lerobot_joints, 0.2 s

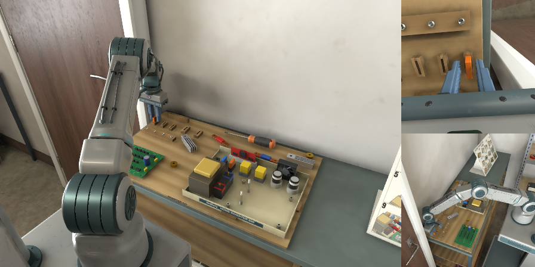R joints -31 61 6 62 -5 58 33, 611 371 41, 0 1 -100, -7 100 1, 23. Torso joints 555. Base. Camera -158 -390 702, 67 47 -57, 56 -83 -2
{"j1.pos": -31.0, "j2.pos": 60.5, "j3.pos": 5.7, "j4.pos": 62.1, "j5.pos": -5.4, "j6.pos": 57.6, "j7.pos": 32.6, "grip.pos": 21, "t1.pos": 554.9, "forward.pos": 0.0, "left.pos": 0.0, "turn_left.pos": 0.0}

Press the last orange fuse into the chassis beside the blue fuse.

{"j1.pos": -31.0, "j2.pos": 60.5, "j3.pos": 5.8, "j4.pos": 62.0, "j5.pos": -5.4, "j6.pos": 57.7, "j7.pos": 32.7, "grip.pos": 2, "t1.pos": 554.9, "forward.pos": 0.0, "left.pos": 0.0, "turn_left.pos": 0.0}
